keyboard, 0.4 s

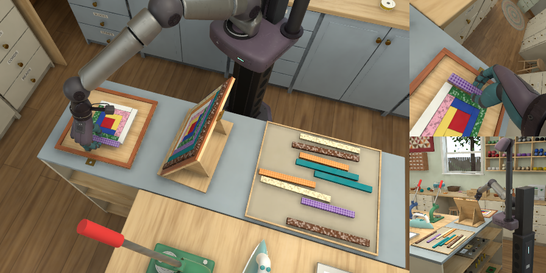R -374 965 481, 8 96 28, -27 29 -92, 17, tips 15 30 124, 24 62 125, 6 62 125, -10 43 56, -22 42 51. Base. Camera 1894, 1 89 45, 100 -1 0

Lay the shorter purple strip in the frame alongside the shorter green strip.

> d1 f13 s2 x15
